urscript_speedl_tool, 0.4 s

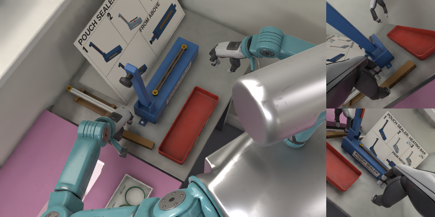R 184 1192 705, -1 100 0, -87 -1 49, 30, tips 15 24 124, 21 69 125, 4 70 125. L -133 1248 510, 0 100 0, -41 0 -91, 34, tips 15 -22 124, 22 -71 125, 4 -71 125. Base. Camera 1294, -1 91 42, 100 1 0

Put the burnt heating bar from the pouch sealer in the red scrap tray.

speedl(in_tool([0.103, 0.205, -0.019, -0.04, 0.00, 0.02]), a=5) # right
rq_move(175) # right
set_thumb([0.000, 0.000, 0.000]) # right
set_index([0.000, 0.000, 0.000]) # right
set_middle([0.000, 0.000, 0.000]) # right
speedl(in_tool([-0.208, -0.027, -0.033, 0.01, 0.00, 0.06]), a=5) # left
rq_move(164) # left
set_thumb([0.000, 0.000, 0.000]) # left
set_index([0.000, 0.000, 0.000]) # left
set_middle([0.000, 0.000, 0.000]) # left
set_base([0.000, 0.000, 0.000])
